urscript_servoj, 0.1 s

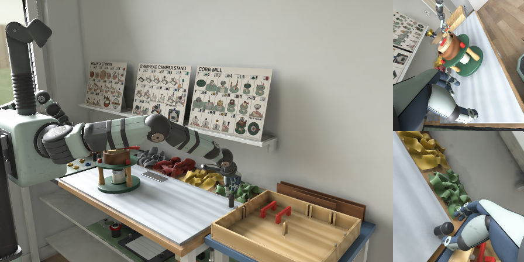R joints 109 44 19 56 1 -26 -57, 628 -454 79, 0 0 -100, 98 21 0, 45, tips 12 10 105, 20 68 105, 5 69 105, -8 34 55. L joints 149 94 51 123 74 -24 -112, 360 323 183, 0 1 -100, -50 87 1, 40, tips 13 -3 104, 13 -75 106, 5 -36 62, -8 -34 55. Torso joints 785. Base. Camera -376 -1211 657, 70 66 -25, 68 -73 -1
servoj([1.8951, 0.7593, 0.3286, 0.9752, 0.0200, -0.4602, -0.9878]) # right
rq_move(112) # right
set_thumb([0.012, 0.010, 0.105]) # right
set_index([0.020, 0.068, 0.105]) # right
set_middle([0.005, 0.069, 0.105]) # right
set_ring([-0.008, 0.034, 0.055]) # right
servoj([2.5929, 1.6453, 0.8864, 2.1440, 1.2940, -0.4137, -1.9527]) # left
rq_move(128) # left
set_thumb([0.013, -0.003, 0.104]) # left
set_index([0.013, -0.075, 0.106]) # left
set_middle([0.005, -0.036, 0.062]) # left
set_ring([-0.008, -0.034, 0.055]) # left
set_torso([0.785])
set_base([0.000, 0.000, 0.0000])

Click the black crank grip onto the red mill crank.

servoj([1.8527, 0.7592, 0.3401, 0.9585, -0.0026, -0.4480, -0.9854]) # right
rq_move(117) # right
set_thumb([0.012, 0.011, 0.105]) # right
set_index([0.020, 0.067, 0.105]) # right
set_middle([0.005, 0.068, 0.105]) # right
rq_move(129) # left
set_thumb([0.013, -0.004, 0.104]) # left
set_base([0.000, 0.000, 0.0001])
